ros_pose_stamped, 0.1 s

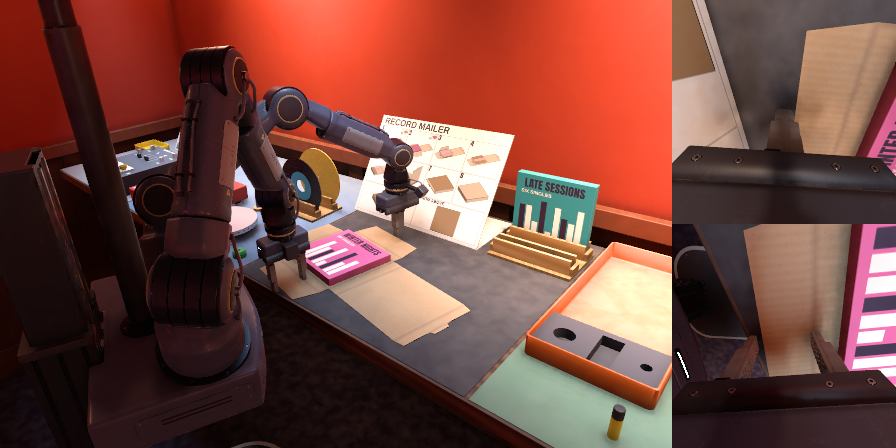R 289 87 13, 3 1 -100, 99 16 3, 64. L 635 173 12, 1 0 -100, -99 -16 -1, 0. Base. Camera 27 -864 623, 34 83 -43, 91 -41 -6
right_pose: {position: {x: 0.2889, y: 0.0868, z: 0.0133}, orientation: {x: 0.647, y: 0.763, z: 0.013, w: 0.009}}
right_gripper: {position: 0.0637}
left_pose: {position: {x: 0.6352, y: 0.1733, z: 0.0121}, orientation: {x: -0.761, y: 0.648, z: -0.004, w: 0.004}}
left_gripper: {position: 0.0000}
base: {forward: 0.0000, left: 0.0000, turn_left: 0.000}

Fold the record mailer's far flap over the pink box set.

right_pose: {position: {x: 0.2958, y: 0.0877, z: 0.0122}, orientation: {x: 0.648, y: 0.762, z: 0.022, w: 0.016}}
right_gripper: {position: 0.0618}
left_pose: {position: {x: 0.6293, y: 0.1723, z: 0.0112}, orientation: {x: -0.762, y: 0.648, z: -0.002, w: 0.002}}
